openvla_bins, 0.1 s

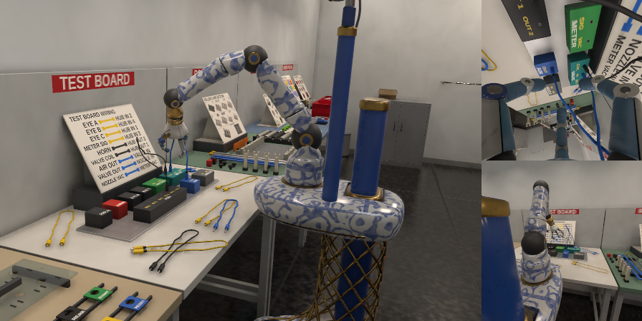R -257 -39 1713, -5 74 67, -51 -59 62, 58, tips 0 -36 139, 33 19 139, -33 19 139. Base. Camera 597, 5 -97 -25

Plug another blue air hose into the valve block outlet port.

138 128 127 128 120 115 96 128 130 127 127 127 130 129 127 129 128 128 128
